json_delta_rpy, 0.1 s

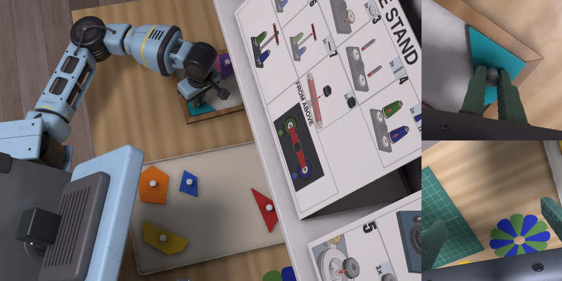R 461 -166 286, 0 0 -100, 0 100 0, 110. L 500 463 38, -1 -2 -100, -80 -60 2, 14. Base. Camera 453 -277 1399, 6 41 -91, 100 -1 6

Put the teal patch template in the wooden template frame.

{"left": {"position": {"x": 0.0, "y": 0.1, "z": -3.0}, "grip": 0.00}}
